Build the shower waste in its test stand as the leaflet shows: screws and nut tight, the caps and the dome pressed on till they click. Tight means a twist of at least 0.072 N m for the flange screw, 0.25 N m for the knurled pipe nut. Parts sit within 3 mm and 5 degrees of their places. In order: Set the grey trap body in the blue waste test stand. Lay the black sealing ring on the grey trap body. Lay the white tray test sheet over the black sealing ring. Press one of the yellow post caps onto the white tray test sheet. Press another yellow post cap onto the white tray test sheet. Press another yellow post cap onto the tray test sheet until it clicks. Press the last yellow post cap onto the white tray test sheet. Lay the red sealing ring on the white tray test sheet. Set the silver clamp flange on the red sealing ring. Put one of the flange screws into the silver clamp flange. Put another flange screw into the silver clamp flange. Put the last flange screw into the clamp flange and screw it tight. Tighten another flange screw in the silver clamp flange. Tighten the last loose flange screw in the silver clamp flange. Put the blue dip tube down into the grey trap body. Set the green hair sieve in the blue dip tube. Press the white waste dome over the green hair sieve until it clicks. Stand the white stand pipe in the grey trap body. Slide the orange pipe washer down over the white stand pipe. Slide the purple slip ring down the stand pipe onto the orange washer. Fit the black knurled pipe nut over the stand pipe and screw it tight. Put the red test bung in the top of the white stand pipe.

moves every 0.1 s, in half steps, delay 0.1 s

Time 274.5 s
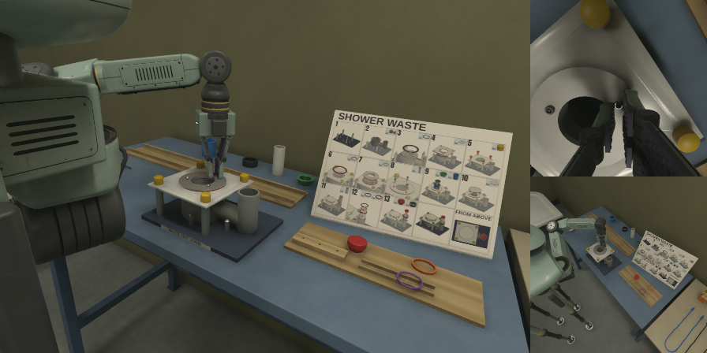C522 R475570431500600500599500515007e388527412

R495502503500628500500e496510501
R496502505500628500500e496504499
R498502506500628500500e496502499
R498502506500628500500e499498497
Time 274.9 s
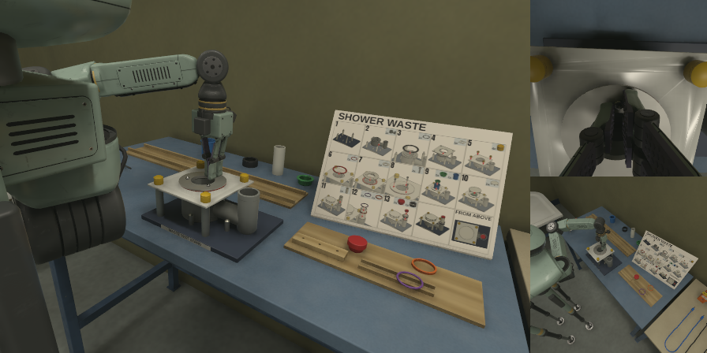C522 R473570432500600500581500441007e387528411

R500502506500628500500e499490496
R502502507500626500500e502498501
R504502508500626500500e504496501
R506504506500630500500e505498504
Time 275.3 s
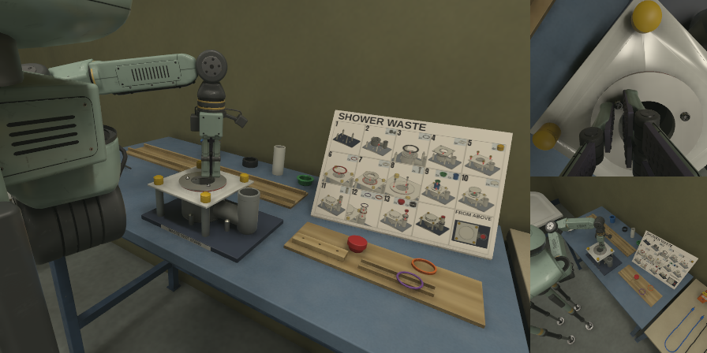C522 R472570433500600500505500400007e387527411

R507504504500628500500e505500504
R509504505500628500500e506504506
R509504503500628500500e506504506
R510504501500630500500e507496504
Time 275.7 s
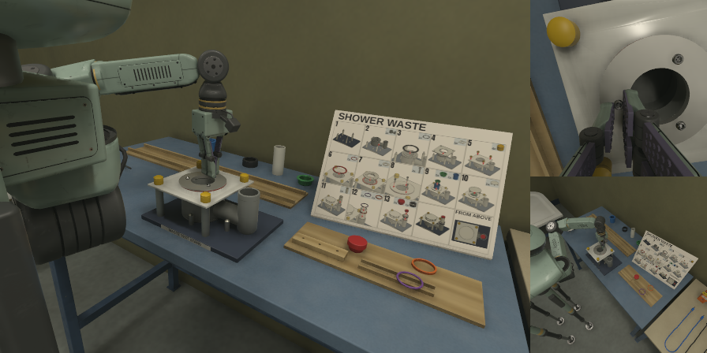C522 R473570435500600500425500433007e388527411

R511504499498630499500e506504506
R509504497498628499500e505500504
R509504497500628500500e506506506
R508504494500630500500e506510508
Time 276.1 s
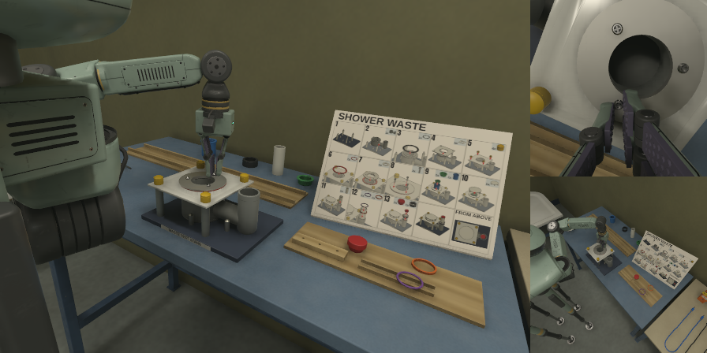C522 R475570435500600500404500529007e390527413

R506504494500620500500e504508506
R504504495498578499500e502500501
R503504497498532499514
R501504498500506500512
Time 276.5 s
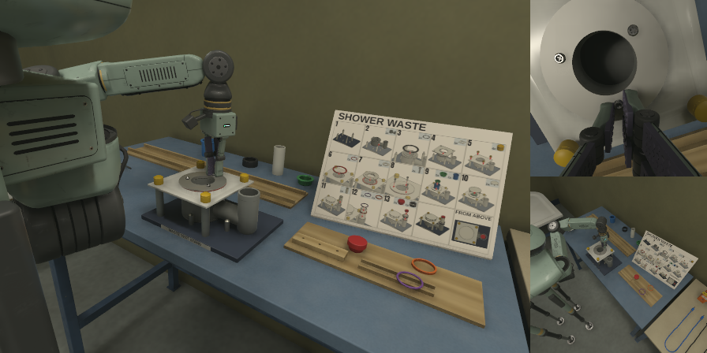C522 R476570434500600500442500581007e390528413

hold
R500504500
hold
hold
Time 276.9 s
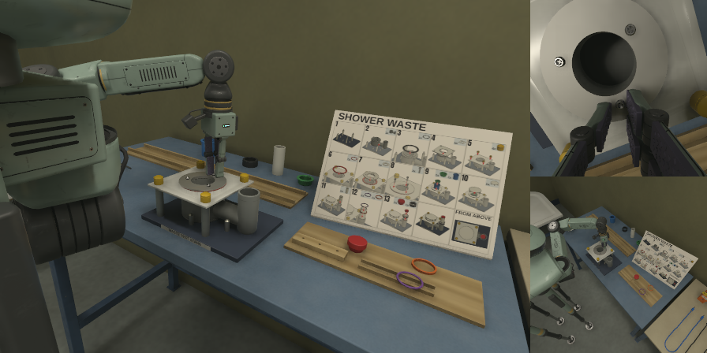C522 R476570434500600501444499583018e390527413

hold
hold
R497502503500454500500
R496502505500408500500
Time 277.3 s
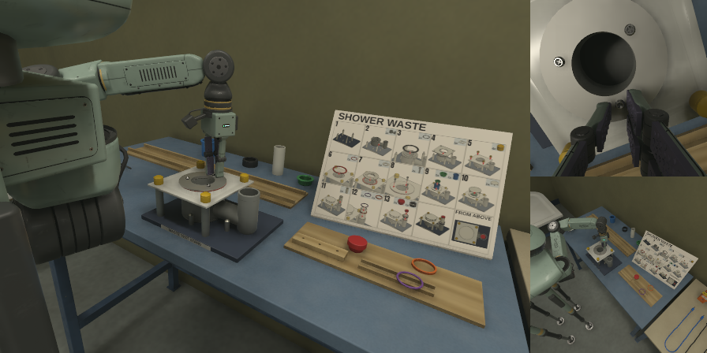C522 R476570434500600500444500583018e390527413

R494502504500386500500
R494502504500386500500
R495502503500386500500e492478485
R493502502500382500500e492492491
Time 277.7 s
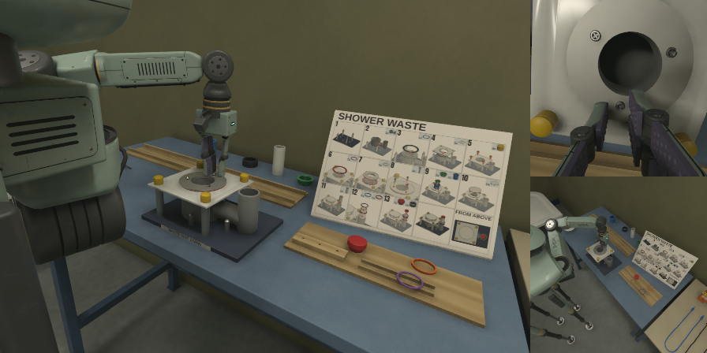C522 R475570434500600500403500526019e389520409

R494502500501384498500e491504495
R494502500500382500500e494496494
R494502498500384500500e495500496
R496502494500386500500e494506498
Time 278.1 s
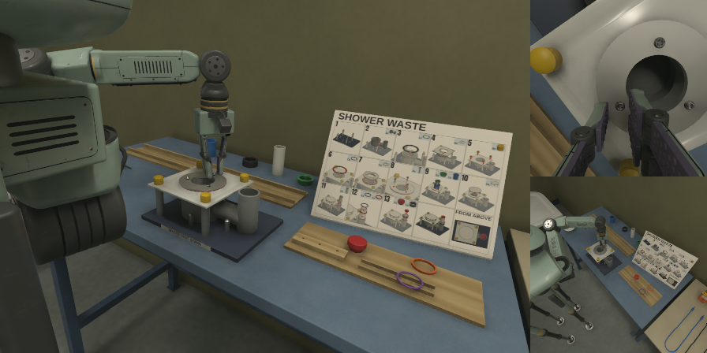C522 R474570435500600500416500445019e388519408

R496502492500382500500e495502496
R498502493500384500500e497498497
R500502494500384500500e497492495
R503502492500384500500e498502499
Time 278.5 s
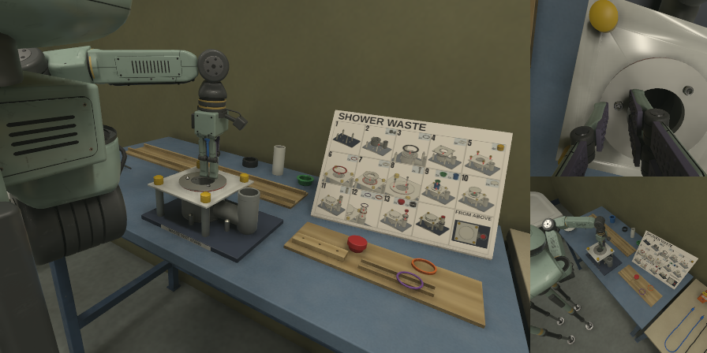C522 R473570433500600500483500401019e387519407

R503502492500384500500e500500500
R504502495500386500500e501502503
R505502497500386500500e501502503
R505502497500386500500e504500501
